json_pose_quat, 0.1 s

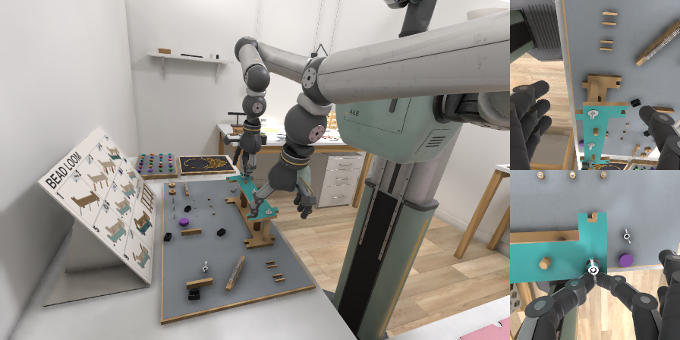R 369 -260 131, -2 -9 -100, -7 -99 9, 0, tips 0 -8 144, 23 78 145, 0 7 146, -23 82 144. L 421 41 157, -7 -29 -95, 99 -15 -3, 104, tips 0 62 145, 23 -60 147, 0 -60 147, -23 -60 147. Camera 720 466 456, -43 -82 -37, -90 43 9
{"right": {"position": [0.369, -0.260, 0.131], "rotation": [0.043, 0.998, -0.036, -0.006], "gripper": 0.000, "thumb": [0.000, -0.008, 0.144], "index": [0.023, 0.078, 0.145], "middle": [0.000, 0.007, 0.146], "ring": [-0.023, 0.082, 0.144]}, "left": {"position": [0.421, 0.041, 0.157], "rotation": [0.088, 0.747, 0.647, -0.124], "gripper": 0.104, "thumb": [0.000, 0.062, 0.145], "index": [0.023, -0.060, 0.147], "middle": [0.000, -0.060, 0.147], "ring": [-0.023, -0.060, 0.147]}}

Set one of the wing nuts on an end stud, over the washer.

{"right": {"gripper": 0.001, "thumb": [0.000, 0.001, 0.140], "middle": [0.000, -0.008, 0.139], "ring": [-0.023, 0.081, 0.144]}, "left": {"position": [0.418, 0.009, 0.156], "rotation": [0.046, 0.749, 0.655, -0.090], "gripper": 0.089, "thumb": [0.000, 0.056, 0.145], "index": [0.023, -0.049, 0.147], "middle": [0.000, -0.049, 0.147], "ring": [-0.023, -0.049, 0.147]}}
